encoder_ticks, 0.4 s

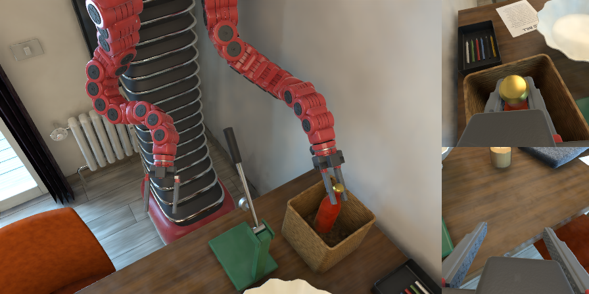R joints -15 -9 17 35 -21 -29 71, 487 -268 947, 67 -47 -57, -57 -82 0, 80. L joints -17 10 23 19 45 -20 -4, 781 187 1038, 76 -14 -64, -18 -98 1, 25. Torso joints 842. Camera 1106 -394 1927, -57 33 -75, 50 86 -1
1872,1945,2247,2441,1807,1718,2856,80,1854,2163,2306,2264,2555,1821,2002,25,842

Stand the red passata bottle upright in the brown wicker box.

1871,1945,2247,2441,1805,1718,2857,80,1830,2162,2275,2225,2533,1865,1923,0,842
